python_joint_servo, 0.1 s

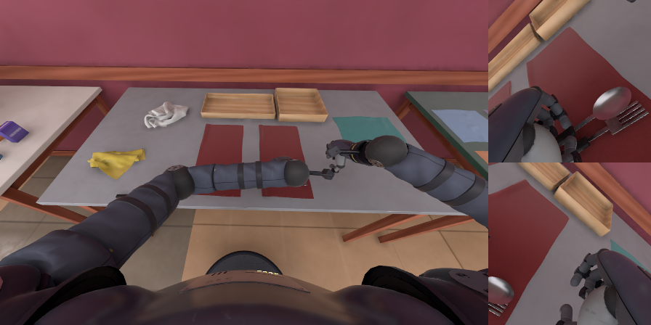R joints 28 73 -39 128 43 -68 54, 464 -310 103, 0 0 -100, 100 -3 0, 15, tips 17 26 107, 17 68 108, 6 44 74, -10 40 66, -22 39 60. L joints 54 -5 -84 90 17 -94 83, 452 -154 28, 0 0 -100, -100 7 0, 3, tips 17 -33 106, 18 -59 107, 6 -45 65, -10 -42 57, -21 -41 52. Torso joints 683. Base. Head 0 54. Camera 123 0 585, 58 0 -81, 0 -100 0
right.servo_j([0.490, 1.272, -0.681, 2.236, 0.746, -1.191, 0.947])
right.gripper.move(0.015)
right.move_thumb(0.017, 0.026, 0.107)
right.move_index(0.017, 0.068, 0.108)
right.move_middle(0.006, 0.044, 0.074)
right.move_ring(-0.010, 0.040, 0.066)
right.move_little(-0.022, 0.039, 0.060)
left.servo_j([0.944, -0.086, -1.470, 1.574, 0.293, -1.644, 1.443])
left.gripper.move(0.003)
left.move_thumb(0.017, -0.033, 0.106)
left.move_index(0.018, -0.059, 0.107)
left.move_middle(0.006, -0.045, 0.065)
left.move_ring(-0.010, -0.042, 0.057)
left.move_little(-0.021, -0.041, 0.052)
torso.move(0.683)
base.move(0.000, 0.000, 0.000)
head.move(-0.001, 0.950)

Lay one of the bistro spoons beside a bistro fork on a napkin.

right.servo_j([0.489, 1.272, -0.682, 2.236, 0.744, -1.190, 0.948])
right.move_thumb(0.017, 0.025, 0.107)
right.move_index(0.018, 0.068, 0.107)
right.move_little(-0.021, 0.039, 0.059)
left.servo_j([0.943, -0.077, -1.496, 1.591, 0.296, -1.636, 1.461])
left.gripper.move(0.000)
left.move_thumb(0.017, -0.036, 0.105)
left.move_index(0.019, -0.055, 0.105)
left.move_little(-0.021, -0.041, 0.053)
